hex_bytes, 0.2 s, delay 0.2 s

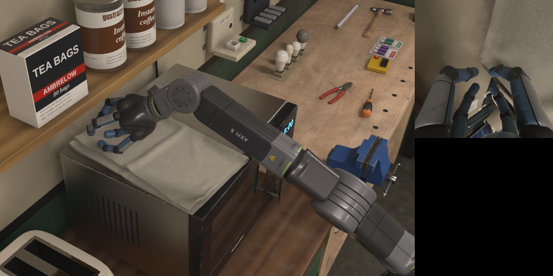R -212 740 948, -78 59 20, 22 57 -79, 32, tips 0 -24 146, 24 0 147, 0 24 146, -24 0 147. Camera 1093, 2 62 78, 100 -3 0

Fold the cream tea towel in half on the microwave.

7FF8087F47EE828803B418007DE8008268008008008218007DE800800
